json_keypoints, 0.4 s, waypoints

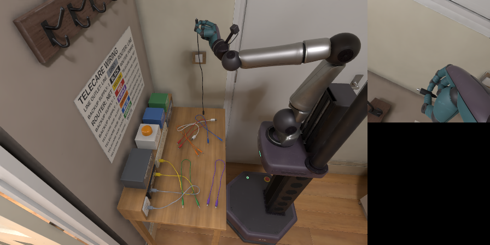R 487 -198 1495, 92 -28 28, -29 -96 0, 1, tips 18 35 106, 19 56 108, 7 45 63, -10 43 55, -22 42 50. Base. Camera 394 685 1845, 14 -67 -73, -99 -13 -6
{"arm": {"points": [376.8, -164.4, 1461.1, 490.2, -187.6, 1494.7, 484.2, -207.6, 1494.7], "thumb": [17.8, 35.0, 106.4], "index": [18.7, 56.4, 107.7], "middle": [6.7, 45.4, 62.8], "ring": [-10.1, 42.9, 55.4], "little": [-22.3, 42.1, 50.3]}, "base": [0.0, 0.0, 0.000]}

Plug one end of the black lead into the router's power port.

{"arm": {"points": [377.7, -163.2, 1461.1, 490.7, -187.2, 1495.0, 484.9, -206.3, 1495.0], "thumb": [18.2, 40.3, 104.2], "index": [19.8, 50.4, 104.3], "middle": [6.6, 44.6, 62.7], "ring": [-10.6, 42.6, 55.9], "little": [-21.9, 42.1, 50.3]}, "base": [0.0, 0.2, 0.000]}
